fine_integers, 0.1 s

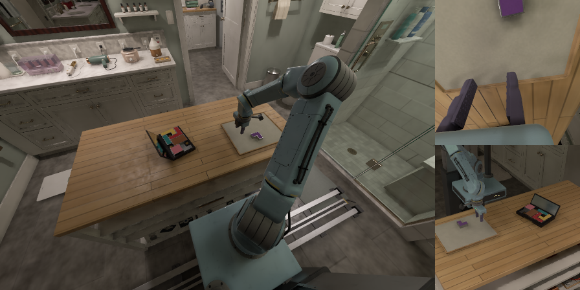R 493 -186 66, 0 0 -100, -100 -3 0, 44. Camera 12 156 633, 59 -24 -77, -38 -93 0
49315,-18597,6566,-22473,21887,14,4408

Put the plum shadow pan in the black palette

47314,-22960,6266,-22241,22237,-38,4408
